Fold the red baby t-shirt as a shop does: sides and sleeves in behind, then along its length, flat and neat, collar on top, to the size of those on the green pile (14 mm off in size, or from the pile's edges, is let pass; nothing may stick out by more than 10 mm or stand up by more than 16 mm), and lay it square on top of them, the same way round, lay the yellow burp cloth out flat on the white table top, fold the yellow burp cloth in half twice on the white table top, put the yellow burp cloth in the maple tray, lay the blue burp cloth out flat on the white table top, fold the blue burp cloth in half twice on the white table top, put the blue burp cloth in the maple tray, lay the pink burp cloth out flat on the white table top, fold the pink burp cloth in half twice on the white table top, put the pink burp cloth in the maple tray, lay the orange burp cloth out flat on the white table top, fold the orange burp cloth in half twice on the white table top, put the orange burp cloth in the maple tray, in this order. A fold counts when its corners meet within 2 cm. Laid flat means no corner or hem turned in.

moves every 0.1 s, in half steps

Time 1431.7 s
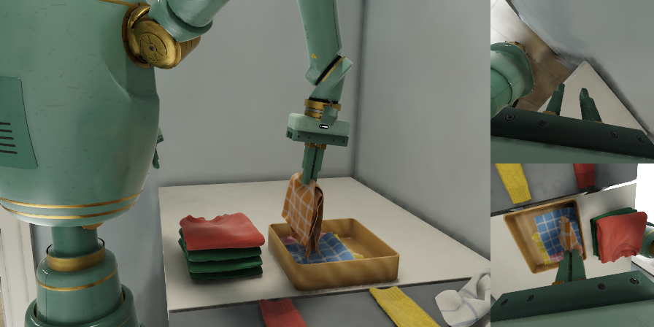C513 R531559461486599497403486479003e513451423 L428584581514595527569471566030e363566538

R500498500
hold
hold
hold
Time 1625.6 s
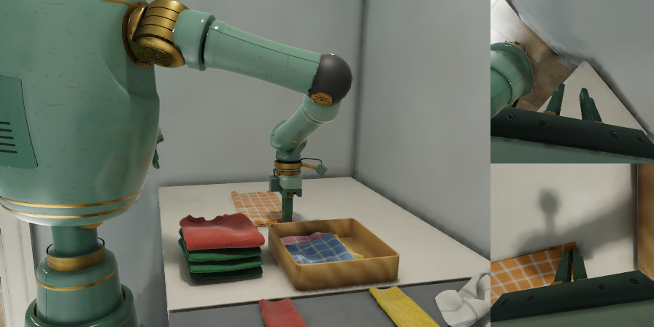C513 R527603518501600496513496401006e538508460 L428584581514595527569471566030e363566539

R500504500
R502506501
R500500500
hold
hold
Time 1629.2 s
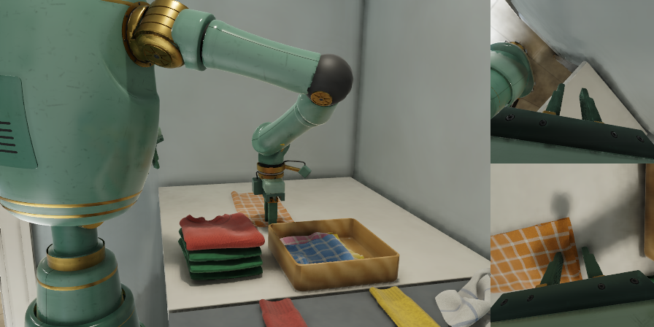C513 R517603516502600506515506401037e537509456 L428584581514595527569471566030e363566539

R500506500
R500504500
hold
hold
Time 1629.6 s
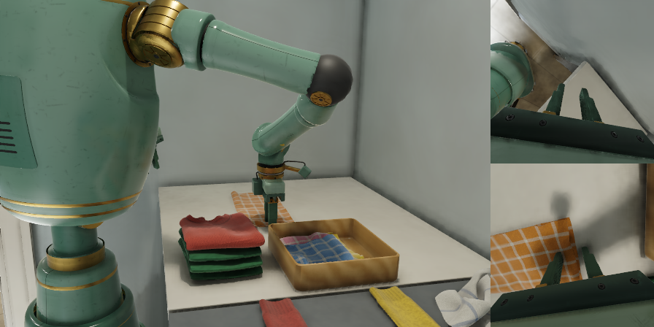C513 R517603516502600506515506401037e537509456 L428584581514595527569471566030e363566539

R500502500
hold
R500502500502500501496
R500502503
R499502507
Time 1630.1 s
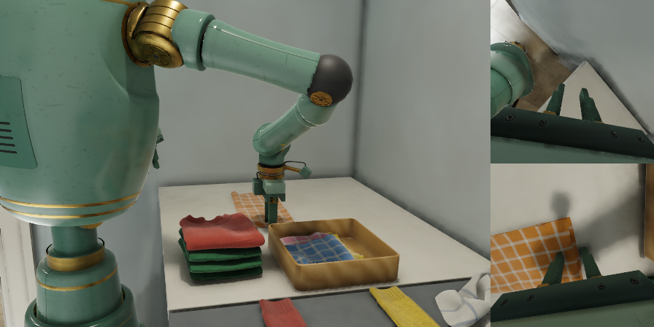C513 R517603516501600506515506401034e537509456 L428584580514595527569471566030e363566539

R499502510501500498496
R498502509
R498502509503500500496
R499502507
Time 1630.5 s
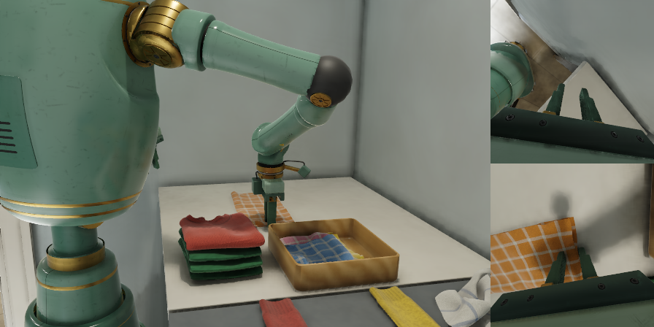C513 R516603518501600507515506401026e537509457 L428584580514595527569471566030e363566539

R499502507500500500496
R499502507
R500502506500500500496
R500502506
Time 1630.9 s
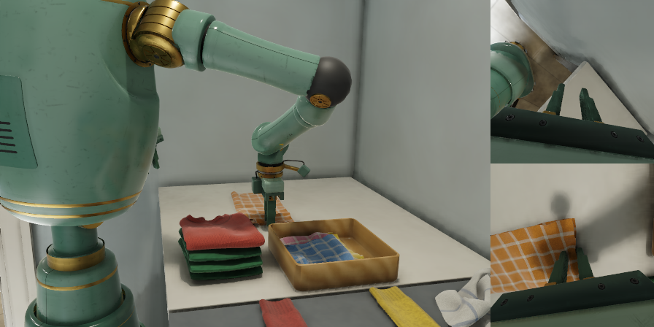C513 R516603519501600506515506401018e537510458 L428584581514595527569471566030e363566539

R499502504500500500496
R499502504
R499502504500500500496
R499502504
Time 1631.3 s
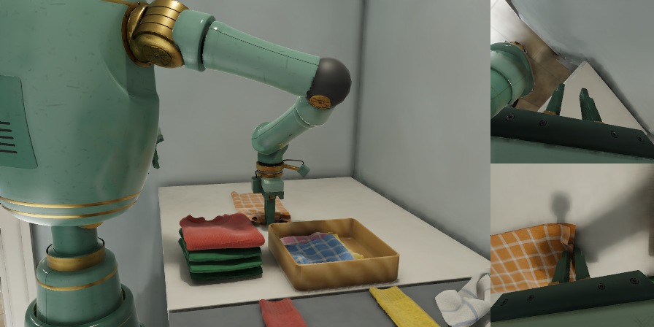C513 R516603520501600506515506401011e537510459 L428584581514595527569471566030e363566539

R499502502500500500497
hold
R500504500500500500497
hold
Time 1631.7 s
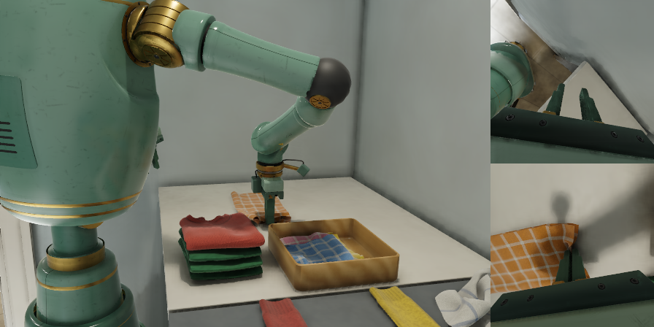C513 R516603520501600507515506401003e537510459 L428584580514595527569471566030e363566539

hold
R498502499
hold
R498504499500500500506
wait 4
R499490502497500500500
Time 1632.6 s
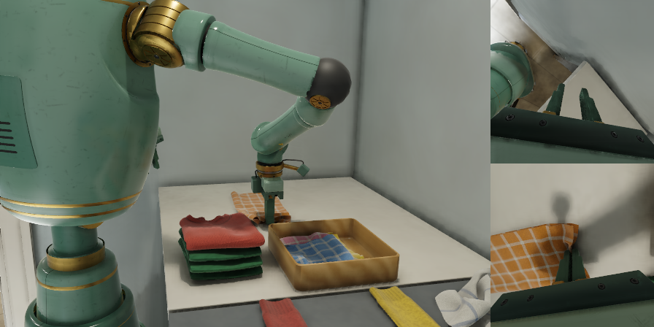C513 R516603520502600507515507401003e537510459 L428584581514595527569471566030e363566539

R499478504494500500500
R499470507493500499500
R497466510493500499500
R496464515493500499500
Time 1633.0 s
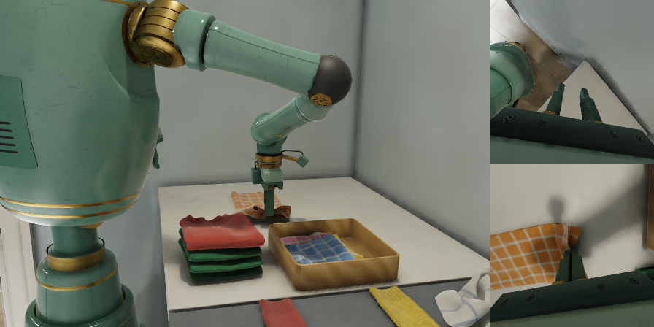C513 R516597522502600502515502401003e538509461 L428584581514595527569471566030e363566539

R497462519493500499500
R498464521493500499500
R495468525490500499500
R495472527490500499500
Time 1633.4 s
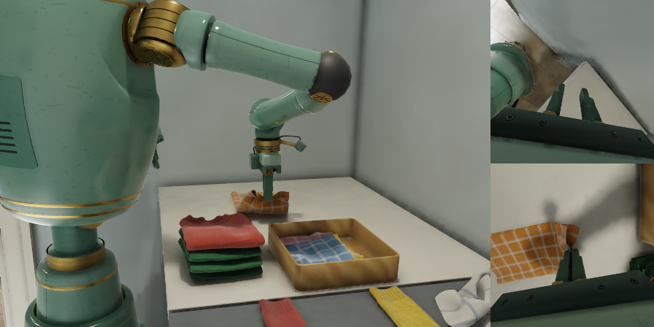C513 R515589527502600496515496401003e539508466 L428584581514595527569471566030e363566539

R497474531491502498500
R495474537490500497500
R492474543488500498500
R493476549488500498500
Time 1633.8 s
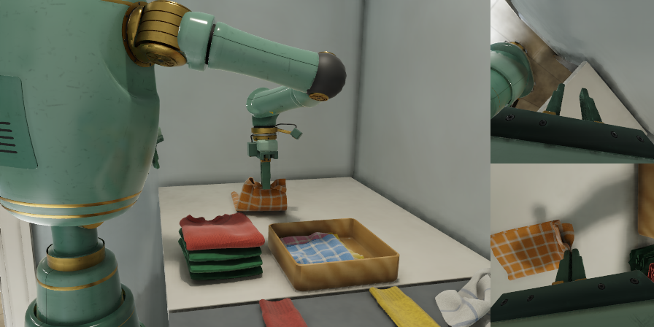C513 R514583535504599489514488402003e538508477 L428584581514595527569471566030e363566539

R493478552488500498500
R492482553488500498500
R492488553488500498500
R493496552491500498500
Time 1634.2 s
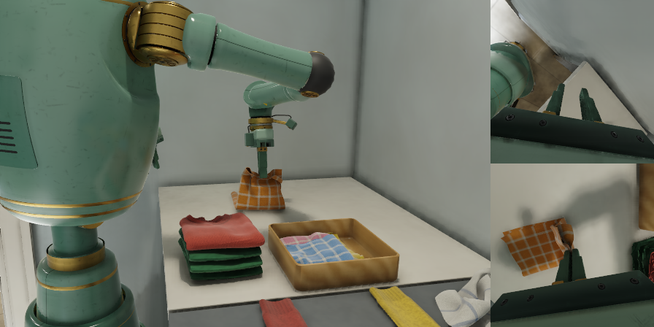C513 R513580547505598479514479403003e535508493 L428584581514595527569471566030e363566539

R491502550496500499500
R491510548497500497500
R491516548497500497500
R491520548497500500500
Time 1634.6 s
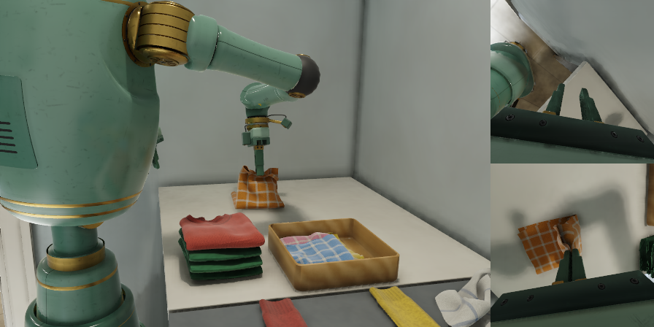C513 R511582558506597475514475404003e529509505 L428584581514595527569471566030e363566539

R491522545497500500500
R493522539498500499500
R496520536498500499500
R496522533
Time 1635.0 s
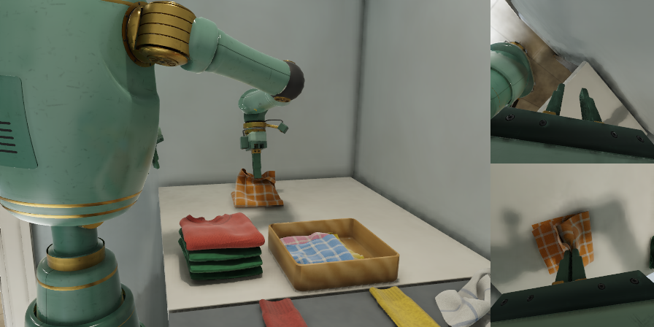C513 R509587567505596473514472405003e522513515 L428584581514595527569471566030e363566539

R495524530
R495524527501500498500
R496524523
R497522519
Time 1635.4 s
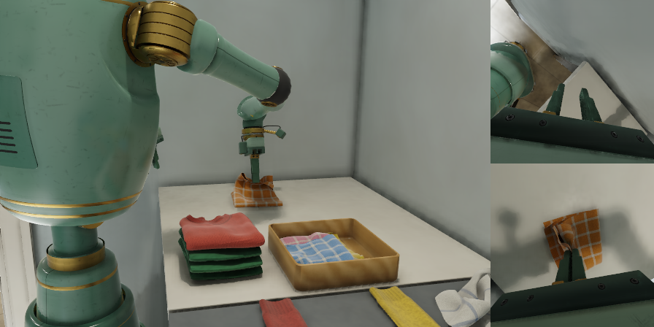C513 R509592573506596472513472405003e515516521 L428584581514595527569471566030e363566539

R497518516
R499510510
hold
hold
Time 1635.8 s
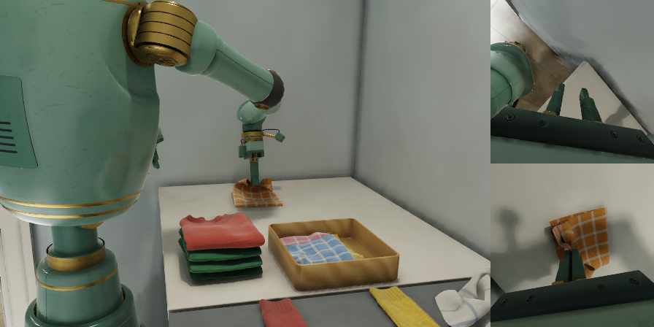C513 R508595576506596473513472405003e512518523 L428584581514595527569471566030e363566539

R500500497
hold
hold
R501490493
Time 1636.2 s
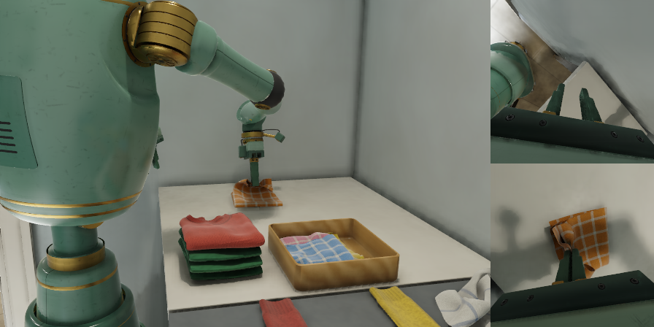C513 R508595575506596473513472405003e512518523 L428584581514595527569471566030e363566539

R500480484
R500476479502500501500
R502474476502502501500
R502470473502502501500
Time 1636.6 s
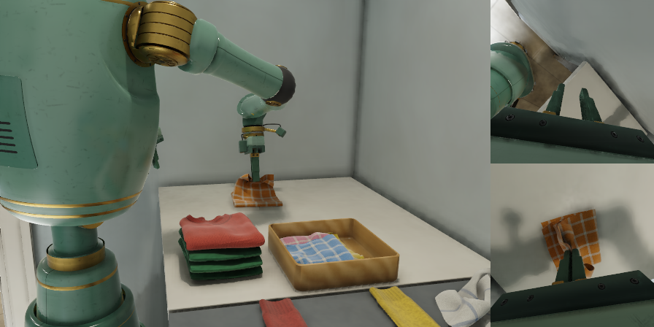C513 R509589571506597475513474404003e518515518 L428584581514595527569471566030e363566539

R502466467503500500500
R504466461504500501500
R507468461506500502500
R506470458509500502500
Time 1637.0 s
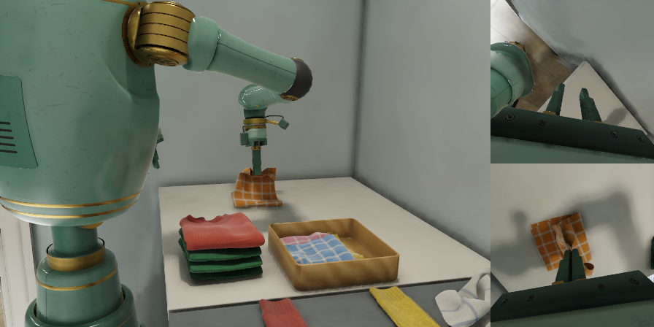C513 R509583564505598479513478403003e527511508 L428584581514595527569471566030e363566539

R505470454509500502500
R504474451509500502500
R507478451510500503500
R507484451512500502500
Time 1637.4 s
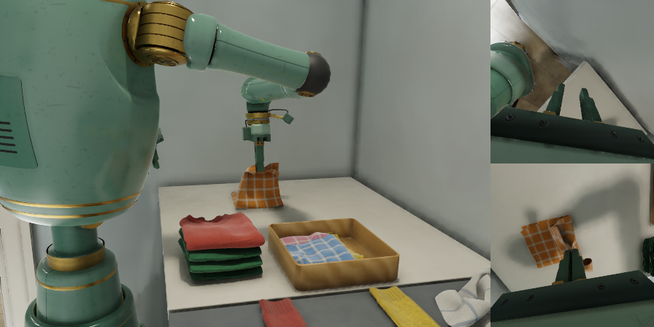C513 R511577552504599488513488402003e534508495 L428584581514595527569471566030e363566539

R506492450512500502500
R507504446512500502500
R507510446512500502500
R509514450512500502500
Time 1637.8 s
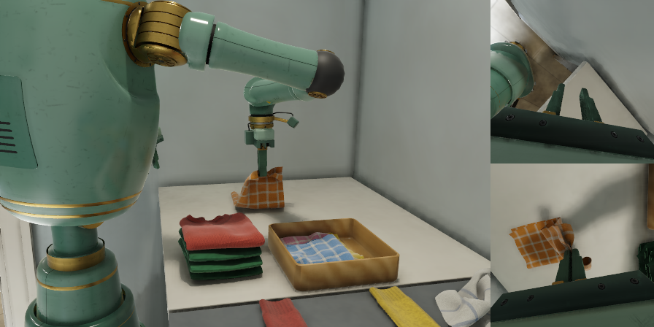C513 R512578540503600497513497401003e538507479 L428584581514595527569471566030e363566539

R509518452510500503500
R506520458510500503500
R506520465509500502500
R503524471
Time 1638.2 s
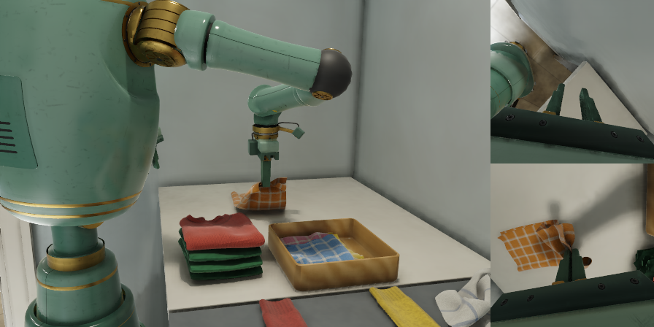C513 R514582532501600504513504401003e539506466 L428584581514595527569471566030e363566539

R502528476503500500500
R504528480
R503524484
R501514490
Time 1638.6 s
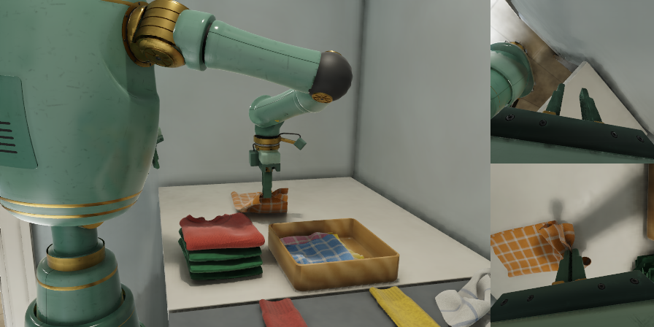C513 R515588528501600505513505401003e538507462 L428584581514595527569471566030e363566539

R500504497502500501500
hold
R500498500
hold
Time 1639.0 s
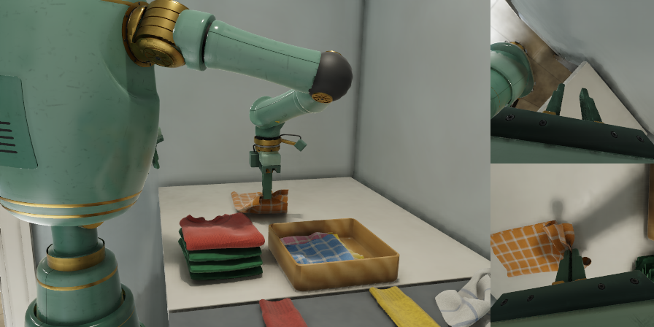C513 R515588528501600505514505401003e538507461 L428584581514595527569471566030e363566539

hold
hold
R498494509498500499500
R496490517496500499500
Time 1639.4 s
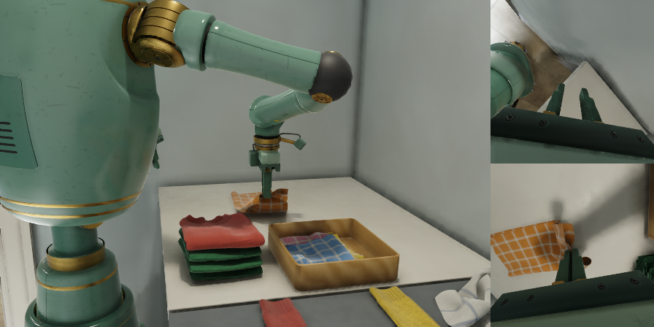C513 R515588528501600505513505401003e538508462 L428584580514595527569471566030e363566539

R495488522493500499500e503498534
R495486525493500499500
R495484527493500496500
R495486530493500496500
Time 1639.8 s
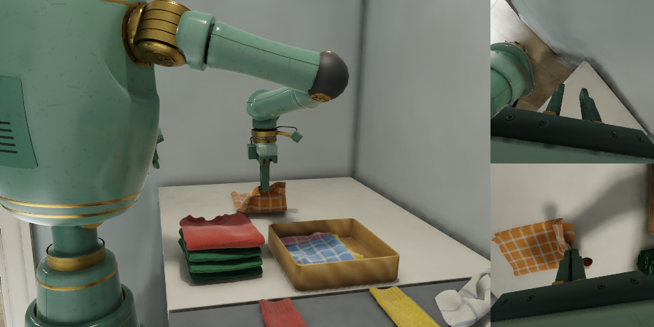C513 R514585534502600500513499401003e539508470 L428584581514595527569471566030e363566539

R494490535491500498500
R493494536488500498500
R492496538488500498500
R494496542488500498500
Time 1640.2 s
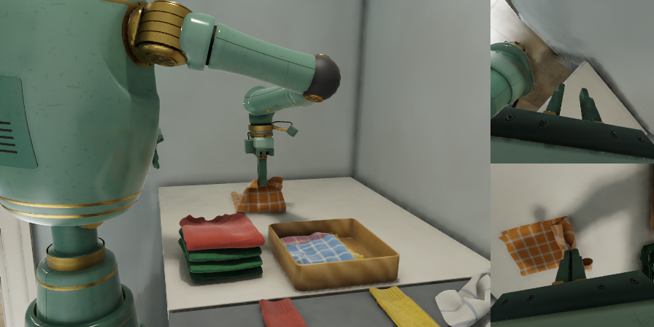C513 R512583543504599490513490401003e537509482 L428584581514595527569471566030e363566539

R495498543486500498500
R494500545486500498500
R492502543488500498500
R494504542490500497500
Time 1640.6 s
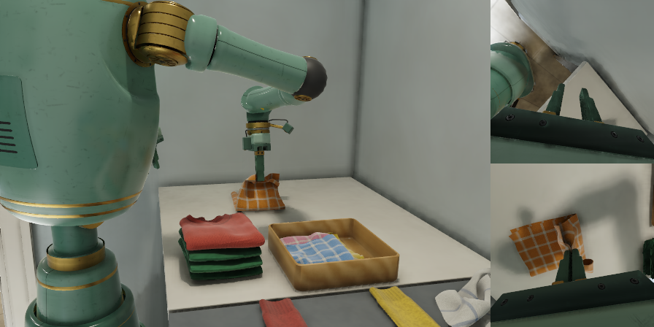C513 R511584553505598480513480403003e533510497 L428584581514595527569471566030e363566539

R495512540493500496500
R496518539494500498500
R496522536493498499500
R496524533496500499500
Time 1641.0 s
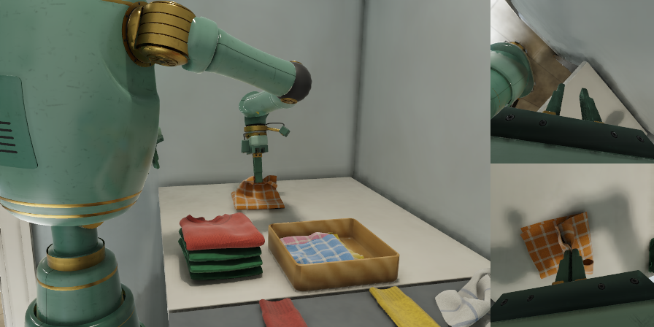C513 R510588561506596474513473405003e526513508 L428584581514595527569471566030e363566539

R494524532498500499500
R494522529
R495522527
R495520527
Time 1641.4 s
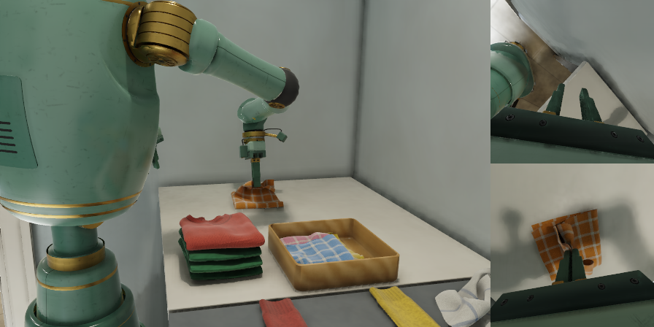C513 R509594568506596473513473405003e520516515 L428584581514595527569471566030e363566539

R495518525
R495516522
R496514517
R497512516
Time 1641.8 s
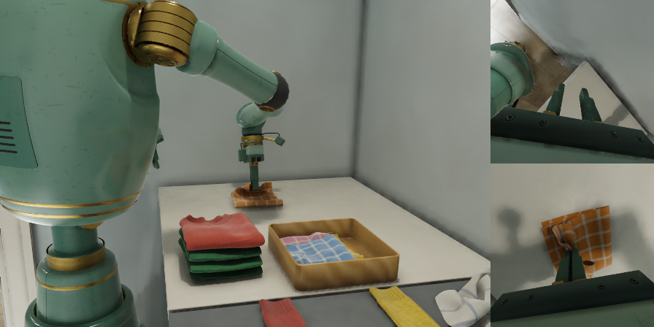C513 R508597572506596473513473405003e515519520 L428584581514595527569471566030e363566539

hold
hold
hold
R502502501
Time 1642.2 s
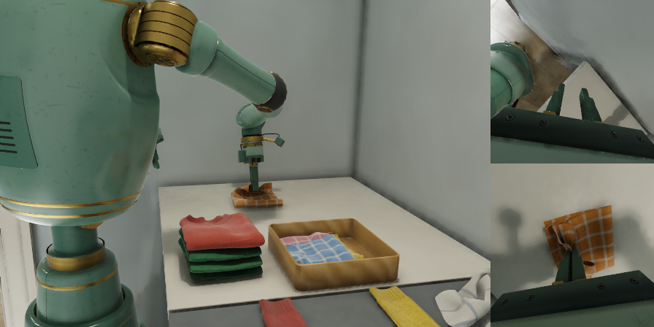C513 R508598573506596474513473405003e514519520 L428584581514595527569471566030e363566539

R502506504502500501500
R502508507
R505508507504500501500
R505508507
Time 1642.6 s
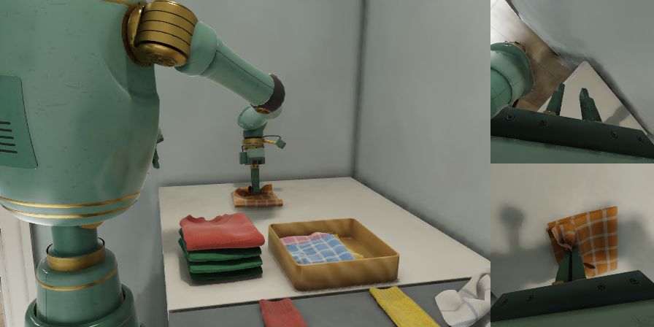C513 R509600575505597476513475404003e513520521 L428584581514595527569471566030e363566539

R503508505504500501500
hold
hold
hold
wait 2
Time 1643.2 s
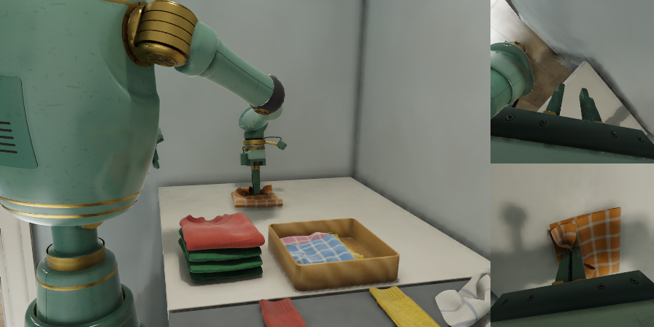C513 R509601575505597477514477404003e512521521 L428584581514595527569471566030e363566539

R500498500500500500515
R500496500503500500508
R499496502
R499496502504500501506
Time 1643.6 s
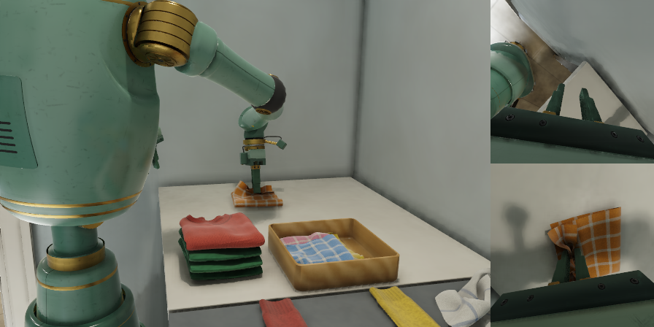C513 R509600576505598479514478403011e513521520 L428584581514595527569471566030e363566539

R499496502504500501500
R499498502506500500511
R498498506507500501500
R499498507507500501500
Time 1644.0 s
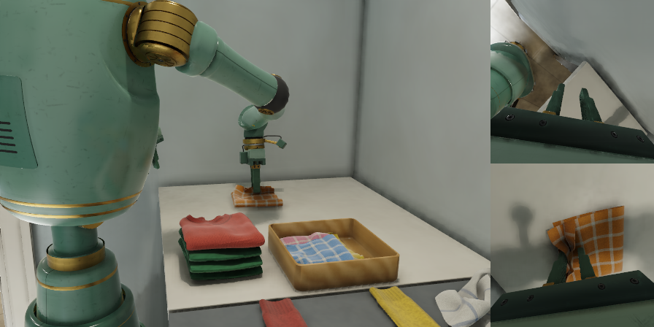C513 R509600577504599483514483402022e515521519 L428584581514595527569471566030e363566539

R499500510509500502500
R497500516512500502500
R497500519510500501500
R497500519510500501500
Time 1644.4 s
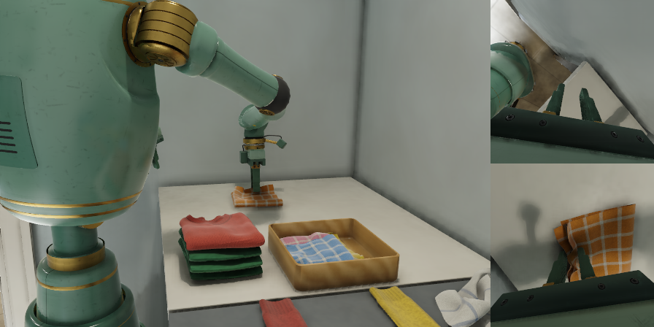C513 R509600580504599491514490401022e515521518 L428584581514595527569471566030e363566539

R496502520512500502500
R496502523510500501500
R495500522509500502500
R496498517509500502500
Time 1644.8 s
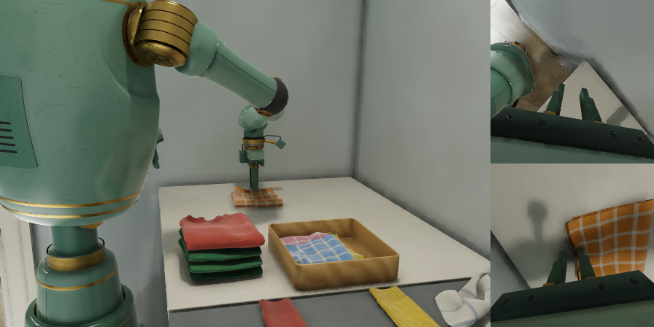C513 R508600585502600498514498401022e514522518 L428584581514595527569471566030e363566539

R498492512507500501500
R499484507507500501500
R499476504506500500500
R500472500504500501500
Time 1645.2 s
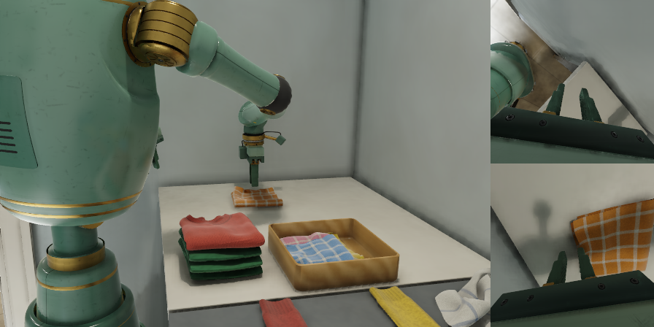C513 R507596587502600503514502401022e516521517 L428584581514595527569471566030e363566539

R500472497
R502474494
R501476490
R502478486
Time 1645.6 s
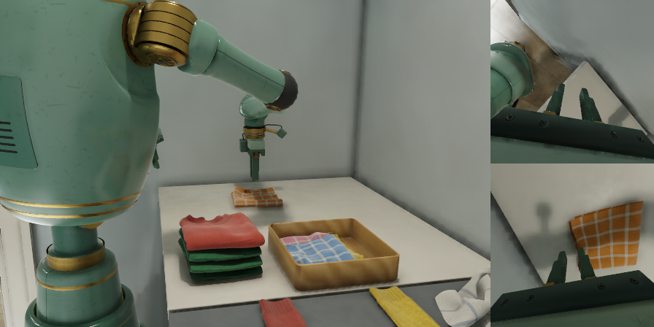C513 R508591585501600503514503401022e520518515 L428584581514595527569471566030e363566539

R502482486
R503484484
R501484483
R500484484
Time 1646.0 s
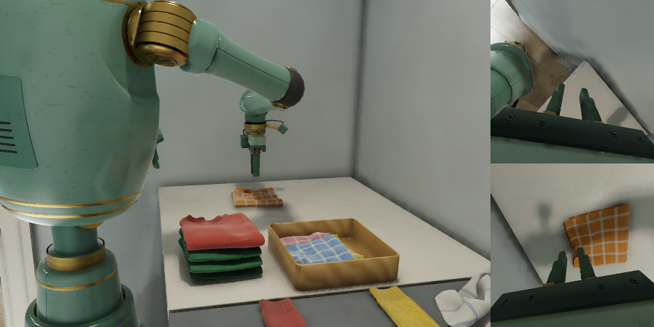C513 R508587582501600503514503401022e523516511 L428584581514595527569471566030e363566539

hold
R500498497
hold
hold
R501506490500500500504
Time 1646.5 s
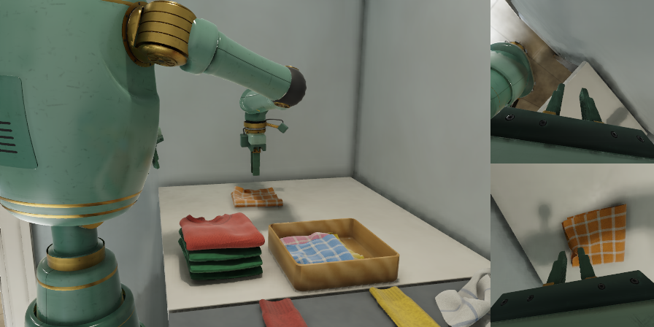C513 R508587581501600503514503401022e524516511 L428584581514595527569471566030e363566539

R501514483498500499509
R502518479
R502518476499500502506
R503520471e510502482
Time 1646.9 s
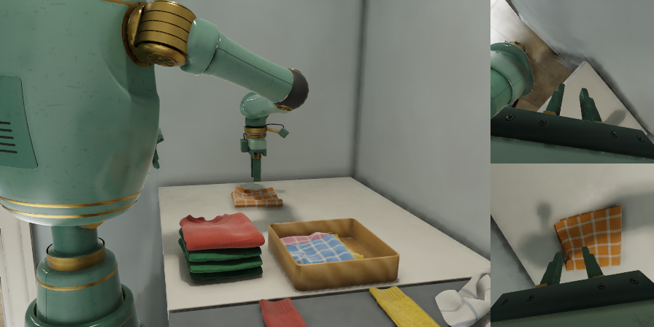C513 R509590577501600502514502401037e525517507 L428584581514595527569471566030e363566539

R506522468497502500505
R505522470
R503522471499500502504
R501518477
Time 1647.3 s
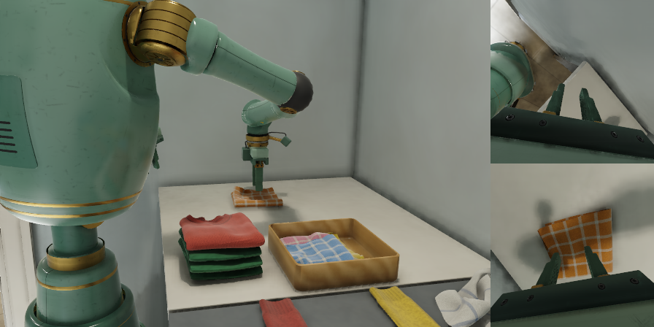C513 R510595571501600501513501401046e527518503 L428584581514595527569471566030e362565539

R501514480499500502500
hold
hold
hold
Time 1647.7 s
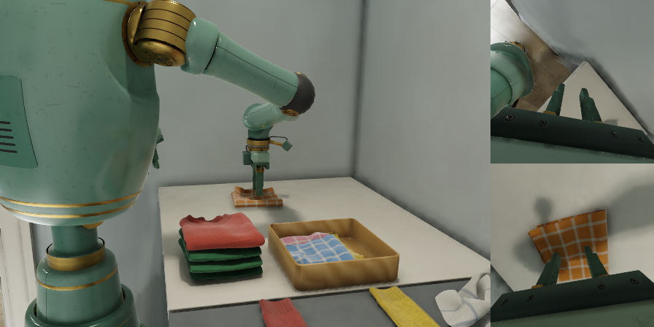C513 R510597568500600500513500401046e528519501 L428584581514595527569471566030e362565539

R500504500
R501514498
R501520498498498499500
R500522500
